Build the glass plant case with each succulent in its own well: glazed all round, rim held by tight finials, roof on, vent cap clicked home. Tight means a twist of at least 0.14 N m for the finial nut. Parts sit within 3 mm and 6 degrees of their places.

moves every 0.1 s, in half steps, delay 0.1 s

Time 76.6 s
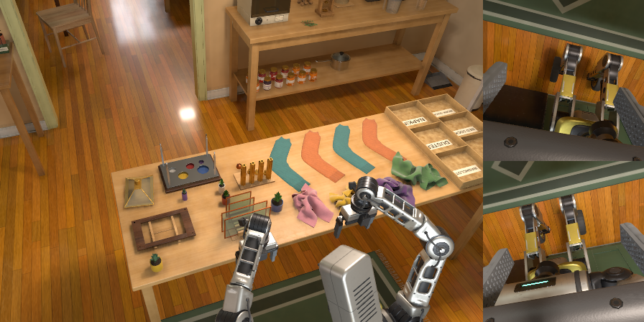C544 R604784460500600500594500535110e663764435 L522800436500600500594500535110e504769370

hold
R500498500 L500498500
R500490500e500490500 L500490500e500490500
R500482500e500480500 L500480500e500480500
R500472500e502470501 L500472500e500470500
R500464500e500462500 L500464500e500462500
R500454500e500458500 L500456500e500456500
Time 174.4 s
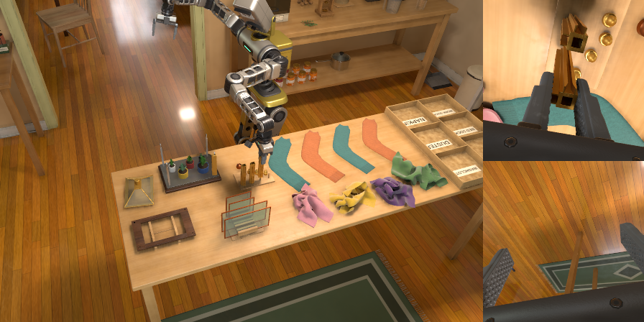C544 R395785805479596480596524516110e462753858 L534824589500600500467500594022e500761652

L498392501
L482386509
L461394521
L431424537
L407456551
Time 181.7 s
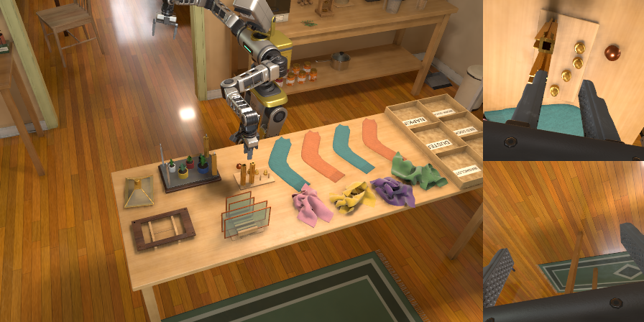C544 R396785805479596480596524516110e462753858 L519820589500600501466499594034e497775656

L513510491
hold
L500500500
hold
hold
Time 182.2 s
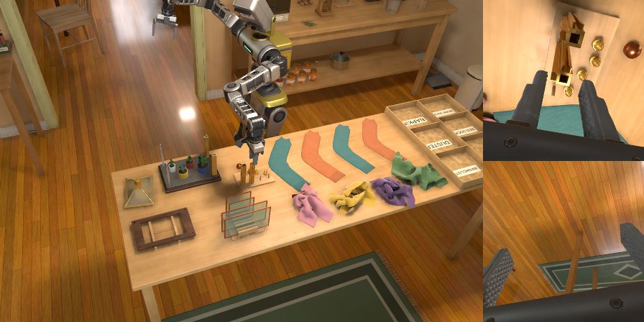C544 R395785805479596480596524516110e462753858 L524823586500600500466500594034e500776653

L499522498
L501544497
L501548497
L502538499e503514501
L500522500e499504503
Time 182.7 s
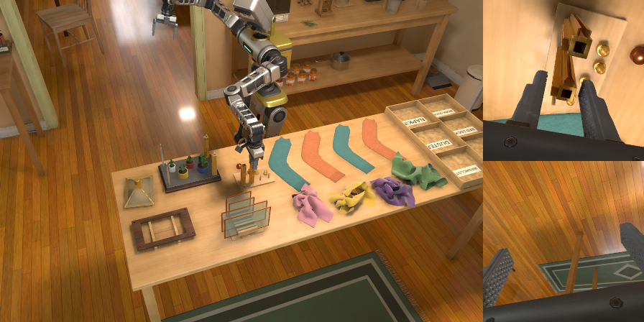C544 R395785805479596480596524516110e462753858 L524830585500600500466500594034e500780653

hold
hold
hold
L500500500500500500466
hold
hold
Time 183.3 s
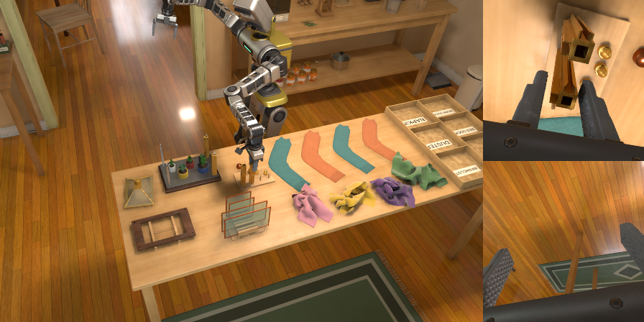C544 R396785805479596480596524516110e462753858 L524833585500600500466500594021e500781653

hold
L500496500
L500476500
L500452500
L500434500
L501422502
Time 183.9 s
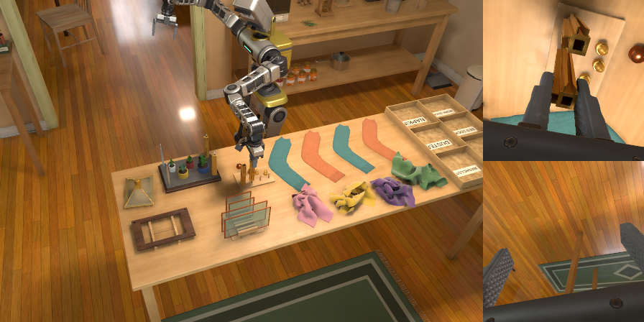C544 R395785804479596480596524516110e462753858 L524828585500600500466500594022e500778653

L500406500
Re500498500 L498390501e501426494
L488384508500488500500e499400503
L475390514500472500500e496404517
L459424522500454500500e489440524
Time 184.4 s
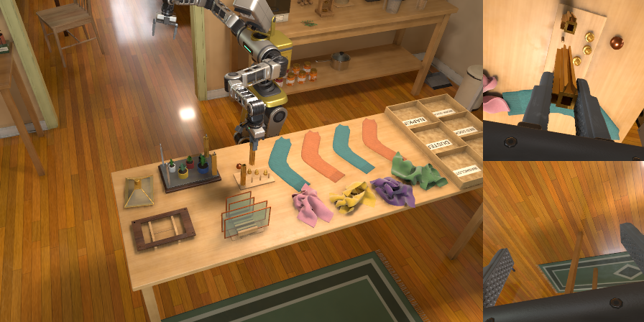C544 R396785805479596480596524516110e462753858 L522800586500600500460500592022e500762653

L445460529500442500500e479460537
L439486535500434500500e472480545
L439490535500432500500e474492541
L439492535501432502500
L438492533501434502500
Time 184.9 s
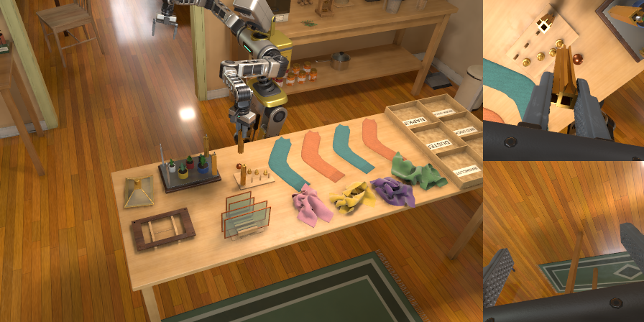C544 R395785805479596480596524516110e462753858 L509791593500600499421501562022e494752662

L438492533500434500500e482488538
L440492532500432500500e485484539
L439490535500432500500e485492536
L439490535501432502500e486500533
L438490533501432502500
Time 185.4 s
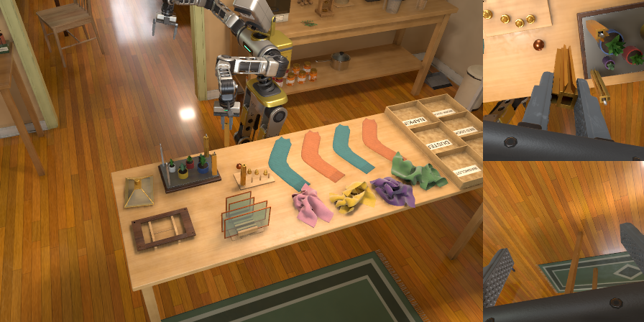C544 R396785805479596480596524516110e462753858 L492789603500600500400500499022e489750672

L440490532500432500500
L441492534500432500500
L439492535500432500500
L439492535500432500500
L440490532500432500500
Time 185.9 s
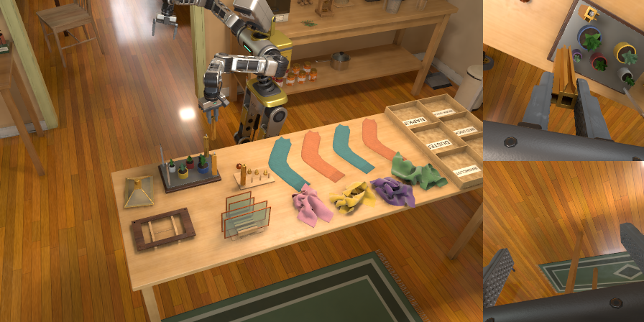C544 R395785805479596480596524516110e462753858 L475786612500600500420500441022e486752680

L440490532501432502500e498494518
L438492533501432502500e498492516
L439492535500432500500e498492511
L439490535500432500500
L441490534500432500500
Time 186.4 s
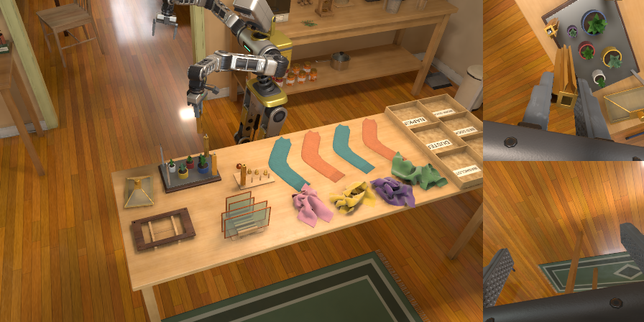C544 R395785805479596480596524516110e462753858 L459784621501600500469501405022e485751684

L443490530500436500500
L454494525499448503500
L467496519499462503500
L482498509500478500500
L494498502
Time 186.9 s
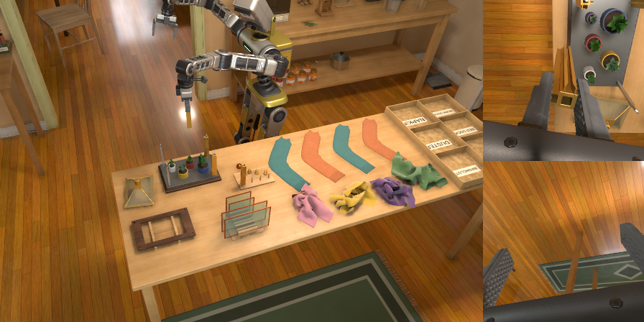C544 R395785805479596480596524516110e462753858 L447782628500600500515500401022e485750684

hold
hold
B501500501
B505500509
L500500500 B514500524
R498500497 L501502497 B524501541
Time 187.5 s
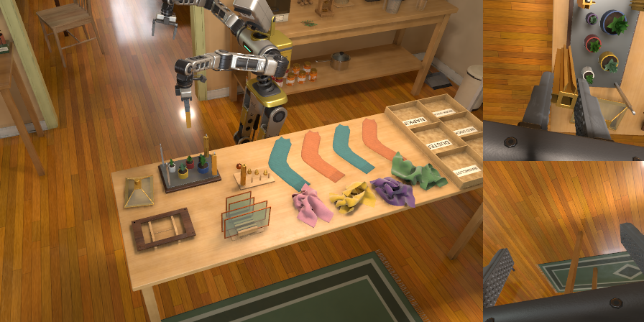C544 R395785803479596480595525517110e460753857 L447782627500600500518500402022e485750683

R496502493 B532502555
L500504496 B537502565
R500500496 L503500496 B539502569
B537502567
B533502559
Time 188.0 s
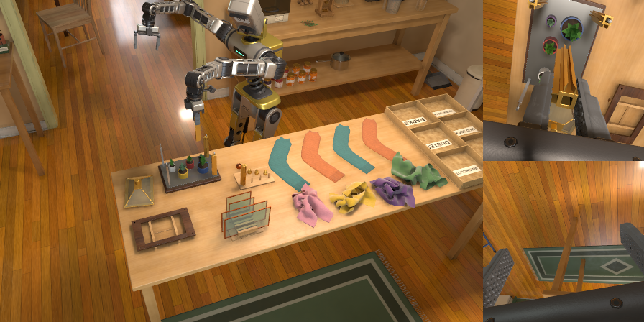C544 R374785763484596476590524536110e427752830 L462782601500600500537500407022e487750664

B527502548
R501498504 B519501533
R501498506 L499498504 B509500516
R502498508 L497496505 B509500497
L497496507 B520500480
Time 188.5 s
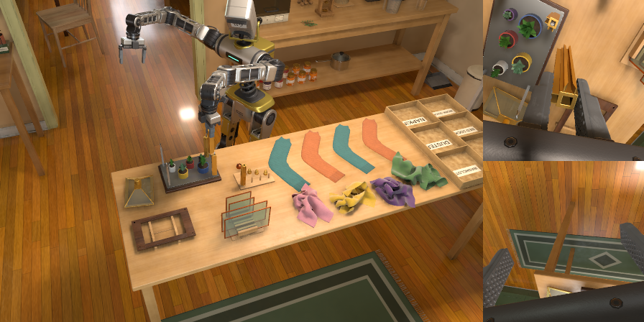C544 R364785730488596474584524549110e406752804 L476783583500600501551501414022e491750650

B536499465
R493506496 L490506494 B548498456
R494504500 B553498453
B549498458
B537499468
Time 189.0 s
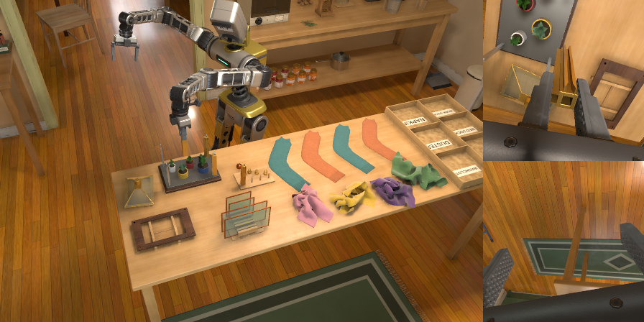C544 R350785737484596476589524538110e402753805 L442782578500600501540500408022e467750641

B519499482
R504498500 L507496501
hold
hold
L497502499
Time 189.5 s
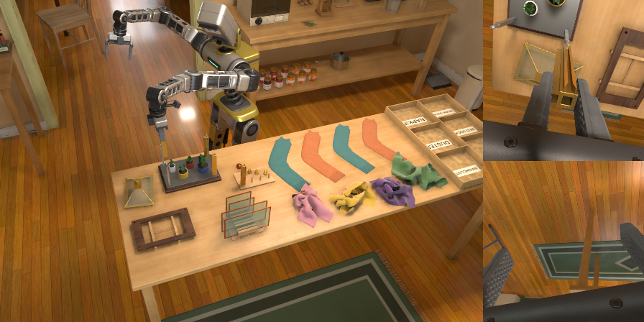C544 R344785741483596476591525533110e399753806 L426782576500600500534500406022e454750638

hold
hold
hold
hold
L500502500
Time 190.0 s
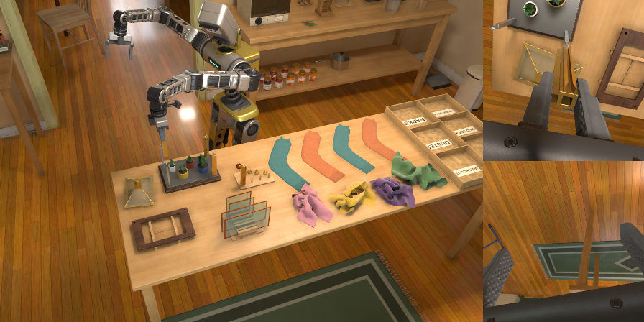C544 R344785741483596477591524533110e399753806 L426782576500600500534500406022e454750638

L502514499
L502530499
L501536497
L502532499
L502518499
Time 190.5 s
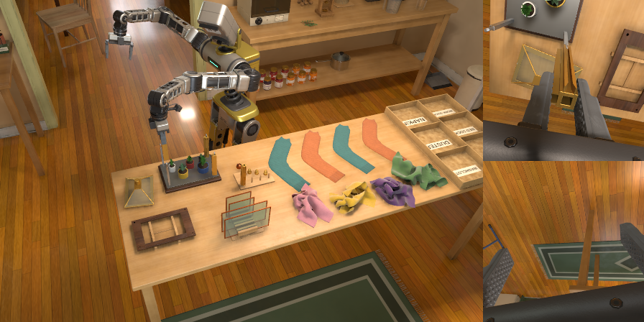C544 R344785741483596477591524533110e399753806 L426786576500600500534500406022e453753639

L500506500498500501500
hold
hold
hold
L500504500
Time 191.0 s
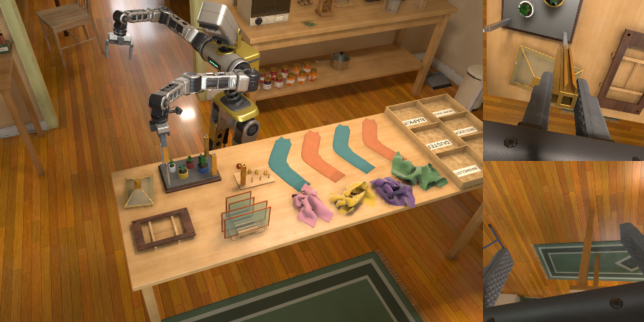C544 R344785741483596477591524533110e399753806 L426790575500600500534500406022e452755640

L500508500
L500512500
L500512500
L500510500
L500510500
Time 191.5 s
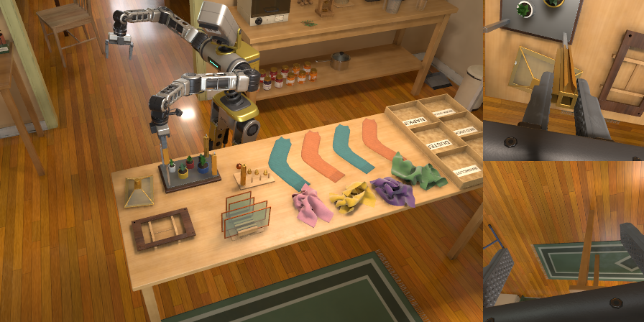C544 R344785741483596477591524533110e399753806 L426792575500600500534500406022e451756640

L501510502
L500512500
L500512500
L500512500
L500510500
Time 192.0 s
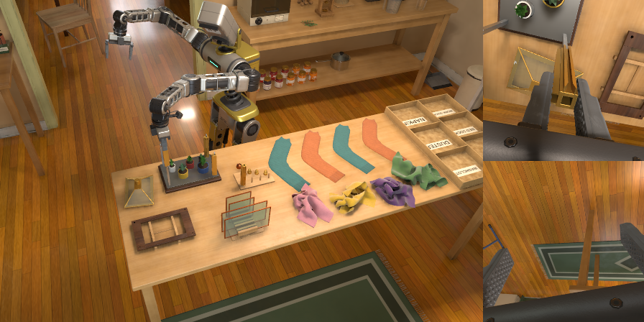C544 R344785741483596477591524533110e399753806 L426796575500600500534500406022e451758641

L500510500
L500512500
L500510500
L500506500
L500502500
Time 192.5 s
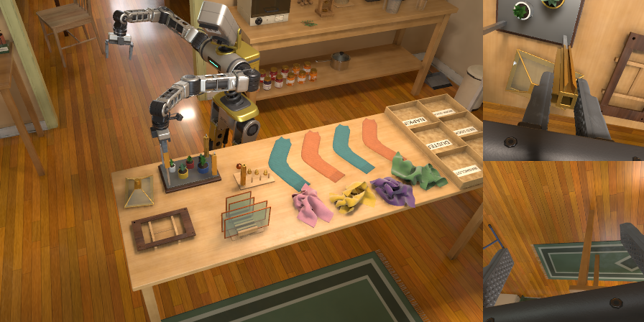C544 R344785741483596477591524533110e399753806 L426798575500600500534500406022e451759642

hold
hold
L500522500
L500544500
L500562500
L500568500e496528510
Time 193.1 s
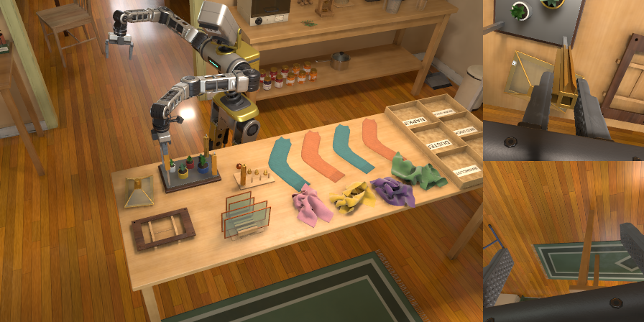C544 R344785741483596477591524533110e399753806 L426803575500600500534500406022e450762642

L498572501
L498570501
L500566500
L500558500
L500544500
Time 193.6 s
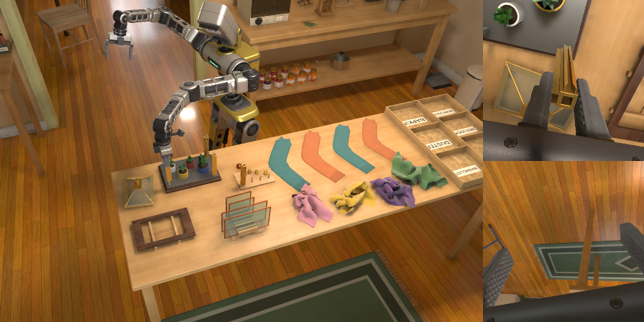C544 R344785741483596477591524533110e399753806 L426822575500600500534500406022e449771644

L500528500
L500512500
hold
hold
L500502500500500500514
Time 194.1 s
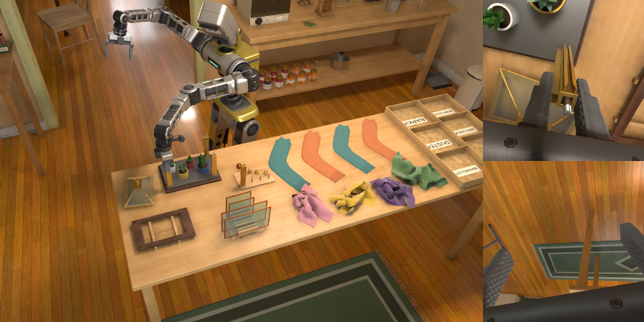C544 R344785741483596477591525533110e399753806 L426828575500600500534500406022e449774644

L500502500500500500512
hold
hold
L500486500
L500460500
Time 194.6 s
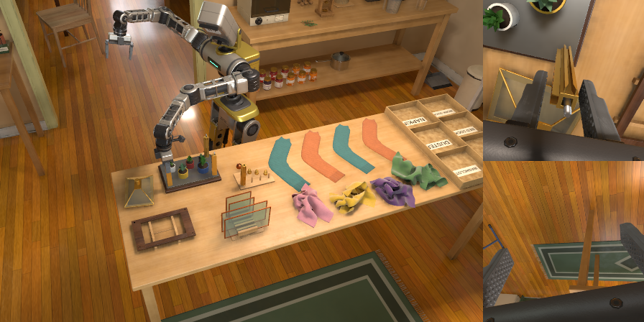C544 R344785741483596477591524533110e399753806 L426828576500600500534500406034e449774644

L506438500500508500500
Re500498500 L518432501499522503500e496464506
L533446501500538504500e496470512
L546470502499554507500e495482513
L555490503499562509500e496496510
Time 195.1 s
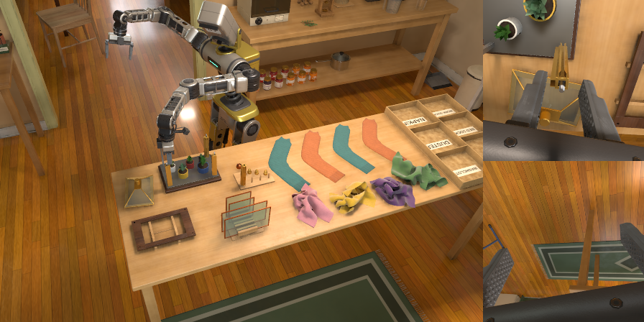C544 R344785741483596477591524533110e399753806 L431814576497600499514500401034e449767646

L556494505501566508500
L556496505503566507500
L558496504503566507500
L558496504503566507500
L559496506505566507500
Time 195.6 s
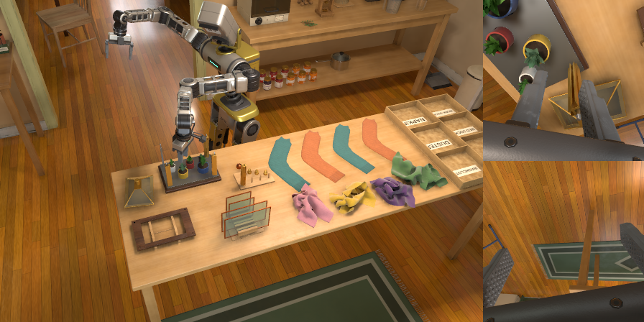C544 R344785741483596477591524533110e399753806 L446813577490599505456500410034e448767646

L559496506507566506500
Re500500500 L559498506507566506500e509484475
L561500505506566504500e511462474
L561500507506566504500e513448475
L561500507508566503500e516450476
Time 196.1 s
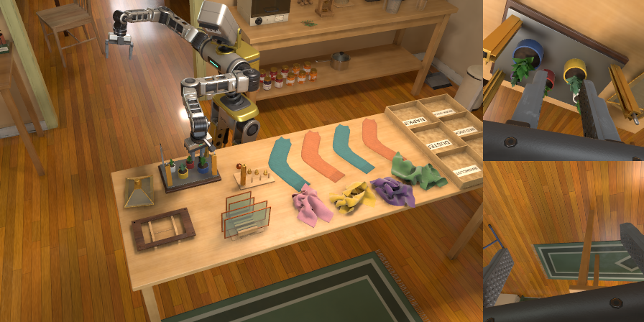C544 R344785741483596477591524533110e399752806 L462812578491598516413500451034e451763640

L561498507510568502500e518456475
L561498505509568501500e515472479
L562502504508566499500e511490480
L562506504508566499500e508500484
L564510503508566499500
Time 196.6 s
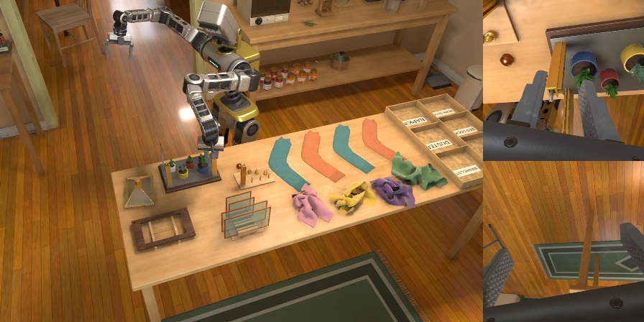C544 R344785741483596477591525533110e399753806 L479812580502596526400500510034e455754634

L564516503509566496500
L566520503508566494500
L565524501507566495500
L564528502507566495500e497510503
L564528502506566493500
